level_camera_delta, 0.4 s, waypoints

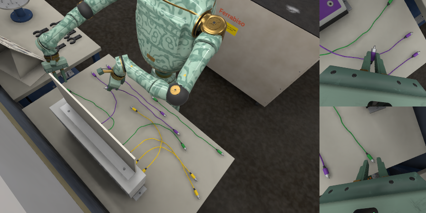R -455 905 641, 14 90 -41, -78 -15 -61, 25. L -187 869 591, -41 91 0, -1 0 100, 12. Base. Camera 982, 8 87 49, 100 -9 0

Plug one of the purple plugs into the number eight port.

R500500500 L480501430499446500488 B500500500
